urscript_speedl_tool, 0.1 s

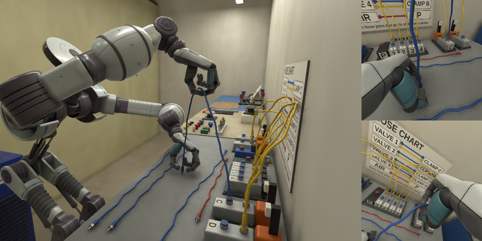R 81 87 765, 12 99 -5, 91 -13 -40, 0, tips 23 50 134, 28 64 136, 9 56 78. L 14 415 866, -18 87 -46, -94 -2 33, 13, tips 24 -35 133, 26 -82 135, 9 -54 93. Base. Camera 433, 0 22 98, 100 -1 0

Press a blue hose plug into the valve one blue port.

speedl(in_tool([0.000, 0.000, 0.000, 0.00, 0.00, 0.00]), a=5) # right
rq_move(255) # right
set_thumb([0.000, 0.000, 0.000]) # right
set_index([0.000, 0.000, 0.000]) # right
set_middle([0.000, 0.000, 0.000]) # right
speedl(in_tool([0.000, 0.000, 0.000, 0.00, 0.00, 0.00]), a=5) # left
rq_move(237) # left
set_thumb([0.000, -0.030, 0.000]) # left
set_index([0.000, 0.030, 0.010]) # left
set_middle([0.000, 0.000, 0.000]) # left
set_base([0.000, 0.000, 0.00])
